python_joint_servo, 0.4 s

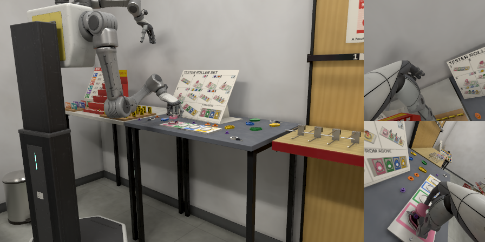R joints -1 6 -10 109 -33 -107 99, 444 -379 897, 13 -2 -99, -11 -99 1, 20, tips 16 25 122, 17 75 123, 7 48 68, -11 46 60. L joints 115 37 -89 78 -95 72 -112, 674 -40 1348, 0 0 -100, -100 0 0, 104, tips 9 10 133, 25 -112 135, 7 -113 135, -11 -113 131. Torso joints 892. Base. Camera -932 -1251 1196, 84 51 -19, 51 -86 -3
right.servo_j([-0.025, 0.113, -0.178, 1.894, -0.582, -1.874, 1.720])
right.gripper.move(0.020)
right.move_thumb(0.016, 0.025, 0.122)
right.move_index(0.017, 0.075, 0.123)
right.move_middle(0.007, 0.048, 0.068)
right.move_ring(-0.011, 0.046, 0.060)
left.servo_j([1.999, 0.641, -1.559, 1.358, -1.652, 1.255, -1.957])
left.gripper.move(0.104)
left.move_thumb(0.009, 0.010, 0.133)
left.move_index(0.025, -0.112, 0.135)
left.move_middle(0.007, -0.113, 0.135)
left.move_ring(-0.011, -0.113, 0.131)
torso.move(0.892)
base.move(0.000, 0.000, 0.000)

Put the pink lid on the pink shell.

right.servo_j([-0.015, 0.081, -0.182, 1.839, -0.596, -1.874, 1.774])
right.gripper.move(0.006)
right.move_thumb(0.015, 0.033, 0.121)
right.move_index(0.018, 0.066, 0.121)
right.move_ring(-0.011, 0.046, 0.061)
left.servo_j([1.999, 0.642, -1.559, 1.359, -1.652, 1.255, -1.957])
